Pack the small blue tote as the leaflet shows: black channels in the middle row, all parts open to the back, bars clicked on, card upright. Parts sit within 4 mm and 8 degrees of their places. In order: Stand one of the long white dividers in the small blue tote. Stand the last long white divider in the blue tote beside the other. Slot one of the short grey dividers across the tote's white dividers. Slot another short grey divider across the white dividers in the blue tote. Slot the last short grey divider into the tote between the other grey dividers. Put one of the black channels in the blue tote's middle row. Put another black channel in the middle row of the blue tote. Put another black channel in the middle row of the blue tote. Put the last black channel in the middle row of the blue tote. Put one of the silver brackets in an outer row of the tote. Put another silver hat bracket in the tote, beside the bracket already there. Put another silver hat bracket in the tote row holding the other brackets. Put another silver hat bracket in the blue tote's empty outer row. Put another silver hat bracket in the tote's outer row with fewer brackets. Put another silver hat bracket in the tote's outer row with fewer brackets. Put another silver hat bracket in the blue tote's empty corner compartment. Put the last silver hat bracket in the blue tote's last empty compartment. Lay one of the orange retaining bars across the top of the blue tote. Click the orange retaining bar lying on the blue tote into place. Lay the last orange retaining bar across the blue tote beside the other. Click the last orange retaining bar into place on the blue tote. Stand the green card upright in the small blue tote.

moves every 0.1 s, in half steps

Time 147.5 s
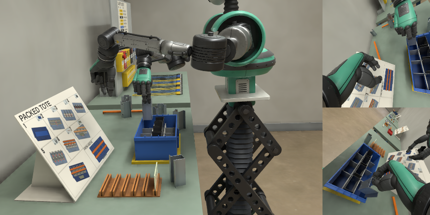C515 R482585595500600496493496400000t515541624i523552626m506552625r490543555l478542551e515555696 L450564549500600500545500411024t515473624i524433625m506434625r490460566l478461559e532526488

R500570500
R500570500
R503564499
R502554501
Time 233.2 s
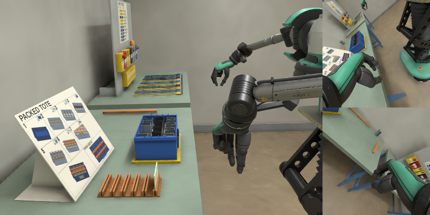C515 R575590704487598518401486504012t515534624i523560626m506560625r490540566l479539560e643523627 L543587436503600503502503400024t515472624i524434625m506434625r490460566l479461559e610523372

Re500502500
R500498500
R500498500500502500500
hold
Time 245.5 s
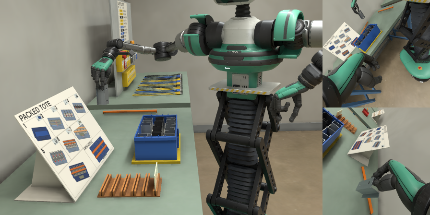C515 R431574625481598493469488406000t515540624i523551626m506551625r490543556l478541551e499545716 L602587526499600504588503452024t515472624i524434625m506434625r490460566l479461559e690523553

R574498403501488498500e470480484
R574498403500488500500e464478478
R574496403500490500500
R575498404499490497500
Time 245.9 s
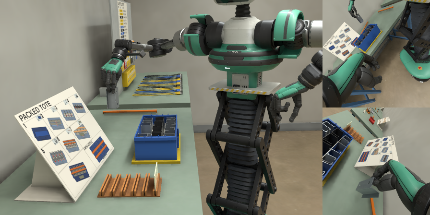C515 R446574606482598493476489404000t515540624i523551626m506551625r490543556l478541551e492540711 L602587526499600504588503452024t515472624i524434625m506434625r490460566l479461559e690523553

R575498404499488497500e444440457
R574498403500488500500e441432448
R574500403500488500500
R575498401498488499500
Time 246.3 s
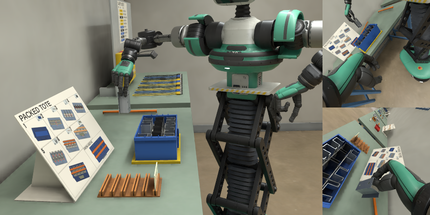C515 R461574587483598492484489402000t515540624i523551626m506551625r490543556l478541551e480527701 L602587526499600504588503452024t515472624i524434625m506434625r490460566l479461559e690524553

R575496404498488499500
R575498404500490500500
R572502406500490500500e463448395
R567508413500490500500e473450394
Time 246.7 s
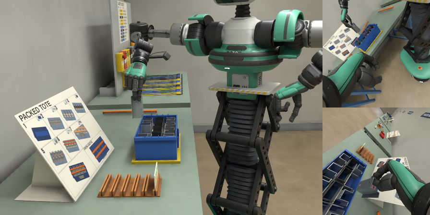C515 R476575568484598491491490401000t515540624i523551626m506551625r490543556l478541551e471517681 L602587526499600504588503452024t515472624i524434625m506434625r490460566l479461559e690523553

R548518436498492499500
R530530463
R510524485498498499500
R502508497
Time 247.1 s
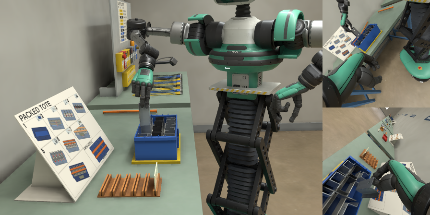C515 R482579560485598491494490401000t515540624i523551626m506551625r490543556l478541551e469513669 L602587526499600504588503452024t515472624i524434625m506434625r490460566l479461559e690523553

hold
hold
hold
hold
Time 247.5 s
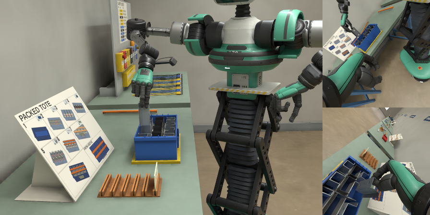C515 R481579560485598490494489401000t515540624i523551626m506551625r490543556l478541551e469513669 L602587526499600504588503452024t515472624i524434625m506434625r490460566l479461559e690523553

hold
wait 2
R498516503503500502500
R497538505
R498558503503500502500
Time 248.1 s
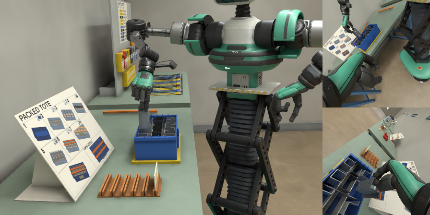C515 R481584561484598492495491401000t515540624i523551626m506551625r490543556l478541551e469514669 L602587526499600504588503452024t515472624i524434625m506434625r490460566l479461559e690523553

R499566502
R499572502
R501572503
R502564501e497516479
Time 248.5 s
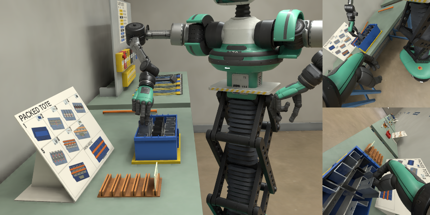C515 R481599561484598492495491401000t515540624i523551626m506551625r490543556l478541551e468519665 L602587526499600504588503452024t515472624i524434625m506434625r490460566l479461559e690523553

R502554501
R500540500500500500500
R502530501
R500514500
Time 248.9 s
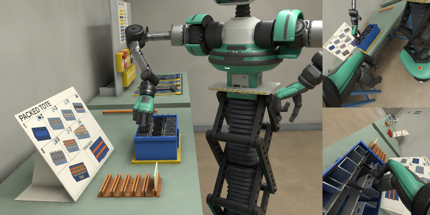C515 R481607561484598492494491401000t515540624i523551626m506551625r490543556l478541551e468522662 L602587526499600504588503452024t515472624i524434625m506434625r490460566l479461559e690523553

hold
hold
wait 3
R501498498
hold
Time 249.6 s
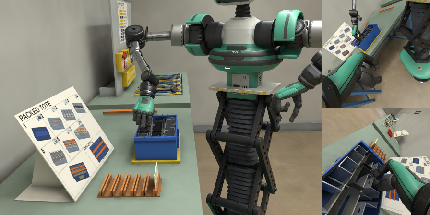C515 R481607561484598492495491401000t515540624i523551626m506551625r490543556l478541551e468522661 L602587526499600504588503452024t515472624i524434625m506434625r490460566l479461559e690523553

hold
hold
R500500500t502520492i497488495m499491495
R500502500t501500500i500499500m500499500
Rt500499500i500501500m500501500
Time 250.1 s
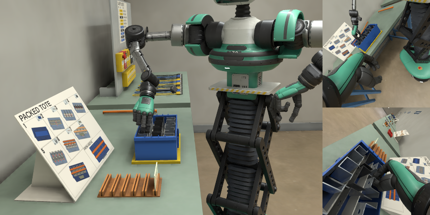C515 R481607561484598492495491401000t515539624i523552626m506552625r490543556l478541551e468522661 L602587526499600504588503452024t515472624i524434625m506434625r490460566l479461559e690523553

Rt500499500i500501500m500502500
Rt500499500i500505501m500502500
Rt500499499i500505500m500503499
Rt500495499i500508499m500506500r500498504l500499503
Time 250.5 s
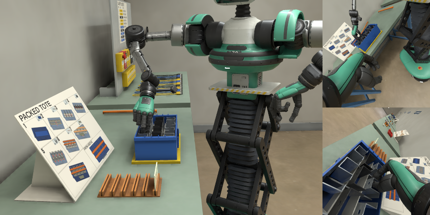C515 R481607561484598492495491401003t515536625i523552626m506554625r490543556l478541551e468522661 L602587526499600504588503452024t515472624i524434625m506434625r490460566l479461559e690523553

R499496502t501495499i500508497r500499503
R500482500t500497500i502511499r500498507l501498506
R500466500t500500501i501505500m500502500r500500504l500499504
R502460501i501501501m500501500r500500504l500500502e501496516
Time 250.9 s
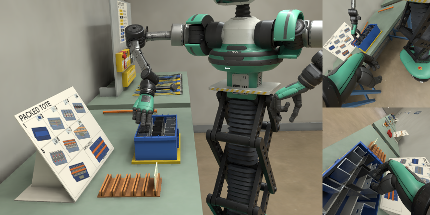C515 R481604561484598492495491401014t515532624i524563625m506560625r490541562l479539556e468521662 L602587526499600504588503452024t515472624i524434625m506434625r490460566l479461559e690523553

R500466500r500500502l500500502e500498517
R500480500r500500502l501499503
Rt500501500
R500498500r500499501
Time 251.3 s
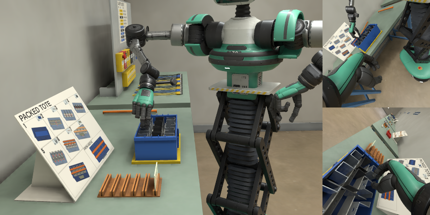C515 R481599561484598492495491401013t515533625i524561625m506560625r490541565l479539559e468521664 L602587526499600504588503452024t515472624i524434625m506434625r490460566l479461559e690523553

Rr500499501
hold
Rr500500501
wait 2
R499476509t500494500i500505500m500506500
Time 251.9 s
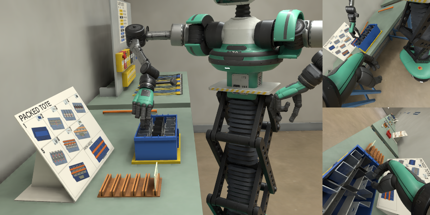C515 R481599561484598492495491401012t515533625i524561625m506560625r490541566l479539560e468521664 L602587526499600504588503452024t515472624i524434625m506434625r490460566l479461559e690523553

R496456524t500489500i500511500m500511500
R487454559501500498500i500510500
R480470593502500497500
R478484613502500494500
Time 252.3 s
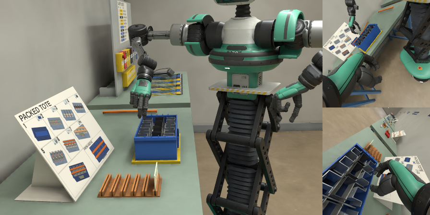C515 R478591574485599492494492401033t515523625i524571625m506571625r490541566l479539560e470520679 L602587526499600504588503452024t515472624i524434625m506434625r490460566l479461559e690523553

R476494620
R475500621503500495500
R474502620
R475502621505500496500
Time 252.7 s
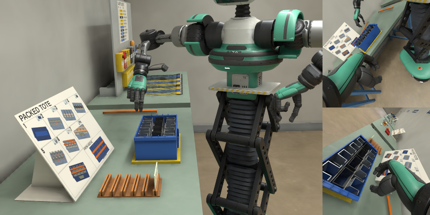C515 R473591598488599493494492400034t515523625i524571625m506571625r490541566l479539560e484528705 L602587526499600504588503452024t515472624i524434625m506434625r490460566l479461559e690523553

R475502621505500496500
R475500621503498495500
R474500623503498495500
R474500623
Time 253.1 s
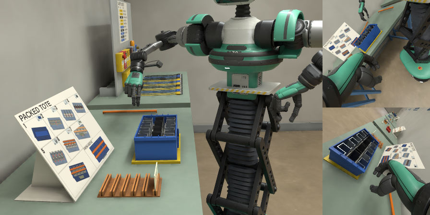C515 R469591622490599494495494400034t515523625i524571625m506571625r490541566l479539560e504531722 L602587526499600504588503452024t515472624i524434625m506434625r490460566l479461559e690523553

R474500623503500495500e594508543
R474502623e588512531
R475502621503500495500e577514521
R473500622505500496500e568506517
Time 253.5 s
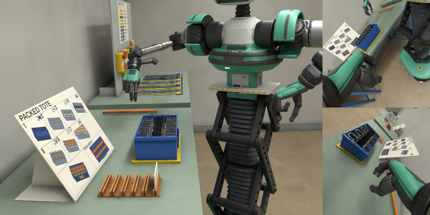C515 R464591645493600495495495400034t515523625i524571625m506571625r490541566l479539560e522533730 L602587526499600504588503452024t515472624i524434625m506434625r490460566l479461559e690523553

R474500623503500495500e547484513
R474500623503500495500e538480512
R474502623503500495500
R474498620503500495500
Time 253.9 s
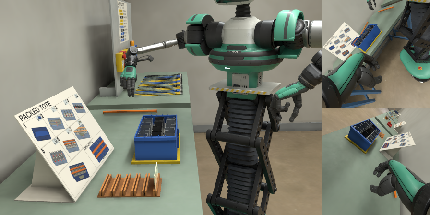C515 R459591669495600497495497400034t515523625i524571625m506571625r490541566l479539560e532531732 L602587526499600504588503452024t515472624i524434625m506434625r490460566l479461559e690523553

R474500620503500495500
R474500620505500496500
R475500621505500496500
R476502620503500495500
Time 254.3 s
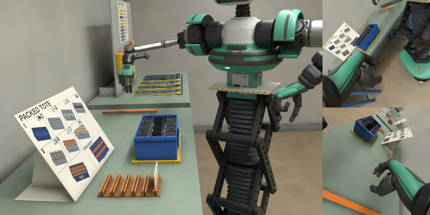C515 R454591693498600499495498400034t515523625i524571625m506571625r490541566l479539560e533531732 L602587526499600504588503452024t515472624i524434625m506434625r490460566l479461559e690523553

R477512615
R479544595502500497500
R486576570
R491598538504498498500
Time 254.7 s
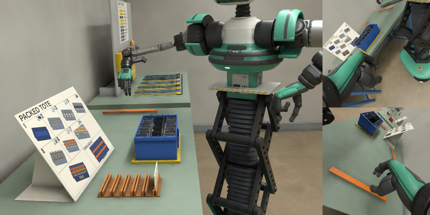C515 R450601711500600499495499400034t515523625i524571625m506571625r490541566l479539560e529534731 L602587526499600504588503452024t515472624i524434625m506434625r490460566l479461559e690523553

R497602515
R500582500
R500554500
R500526500
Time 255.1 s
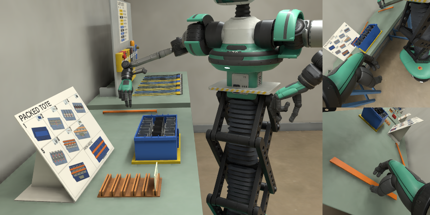C515 R450616712501600500495500400034t515523625i524571625m506571625r490541566l479539560e525540729 L602587526499600504588503452024t515472624i524434625m506434625r490460566l479461559e690523553

hold
hold
hold
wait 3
R499514497
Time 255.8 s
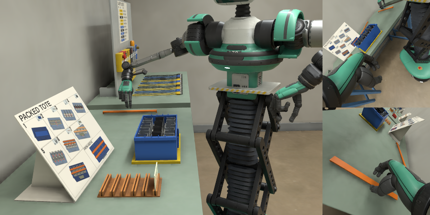C515 R450617712500600500495500400034t515523625i524571625m506571625r490541566l479539560e525541729 L602587526499600504588503452024t515472624i524434625m506434625r490460566l479461559e690523553

R498528496500502500500
R496538495
R498538499
R500530500
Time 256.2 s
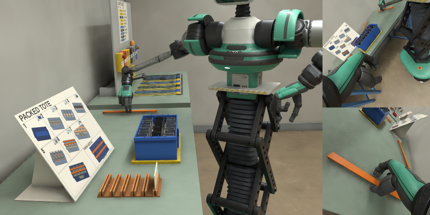C515 R450624711501600500494500400034t515523625i524571625m506571625r490541566l479539560e523544727 L602587526499600504588503452024t515472624i524434625m506434625r490460566l479461559e690523553

R502522501
R500510500
R500504500
hold
hold
